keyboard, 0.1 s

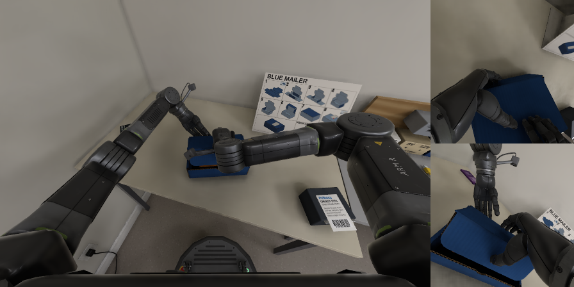R 10 463 369, -2 96 27, -7 -27 96, 72, tips 15 3 125, 21 90 126, 4 91 125, -12 91 122, -28 93 108. L -36 494 470, 70 43 -57, 0 -80 -60, 96, tips 15 12 123, 21 -106 124, 4 -106 125, -12 -107 121, -28 -104 102. Base. Head 0 49. Camera 1409, 0 77 64, 100 0 0

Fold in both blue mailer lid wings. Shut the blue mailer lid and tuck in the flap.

R> f2 w1 x15
